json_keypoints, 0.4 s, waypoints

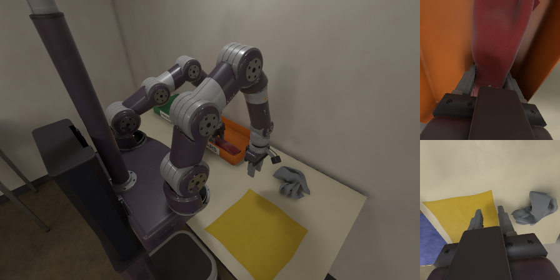R 382 -210 141, 0 0 -100, 100 0 0, 36. L 512 135 25, 11 0 -99, -99 0 -11, 61. Base. Camera -132 -506 760, 53 58 -62, 72 -69 -3
{"right": {"points": [381.7, -210.3, 260.9, 353.6, -210.4, 141.0, 409.4, -210.3, 140.9]}, "left": {"points": [499.8, 134.9, 143.9, 472.2, 135.3, 20.3, 552.8, 135.1, 28.9]}, "base": [0.0, 0.0, 0.000]}

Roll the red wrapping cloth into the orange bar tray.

{"right": {"points": [381.8, -210.6, 260.9, 353.7, -210.6, 140.9, 409.5, -210.5, 140.8]}, "left": {"points": [507.3, 135.3, 142.6, 470.2, 135.1, 22.5, 544.5, 134.9, 22.6]}, "base": [0.2, -0.2, 0.000]}
